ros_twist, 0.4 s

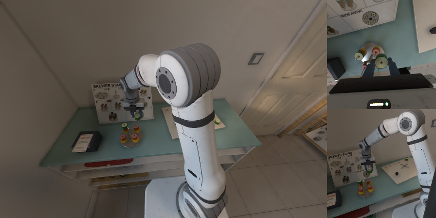R 473 262 182, 0 0 -100, -11 -99 0, 37. Base. Camera 6 143 671, 72 -6 -69, -9 -100 0

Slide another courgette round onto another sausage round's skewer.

twist: {linear: {x: -0.003, y: 0.044, z: -0.055}, angular: {x: 0.00, y: 0.00, z: 0.00}}
gripper: {position: 0.000}
cmd_vel: {linear: {x: 0.000, y: 0.000}, angular: {z: 0.000}}
